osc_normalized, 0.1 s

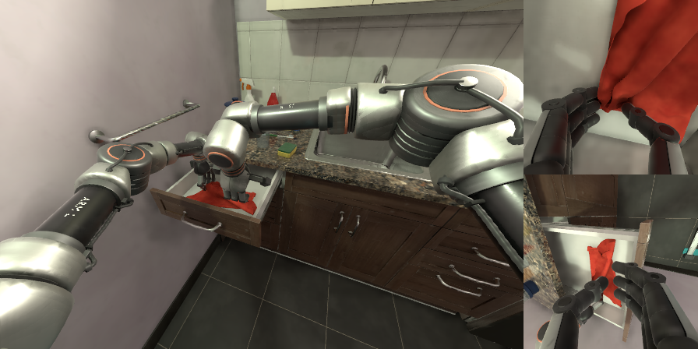R 538 148 251, 44 5 -90, -90 9 -43, 6, tips 0 -13 145, 23 11 147, 0 11 147, -23 11 146. L 754 397 66, 0 2 -100, -100 -2 0, 31, tips 0 25 145, 23 -24 146, 0 -23 146, -23 -23 147. Base. Head 9 36. Camera 136 14 620, 80 13 -59, 16 -99 0

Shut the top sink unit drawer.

[0.000, 0.000, 0.000, 0.000, 0.000, 0.000, 0.90, 0.000, 0.000, 0.000, 0.000, 0.000, 0.000, 0.000, 0.000, 0.000, 0.000, 0.000, 0.000, -0.009, 0.000, 0.002, 0.000, 0.000, 0.000, 0.61, 0.000, -0.006, 0.000, 0.000, 0.008, 0.000, 0.000, 0.009, 0.000, 0.000, 0.008, 0.000, 0.000, 0.000, 0.000, 0.000, 0.000]
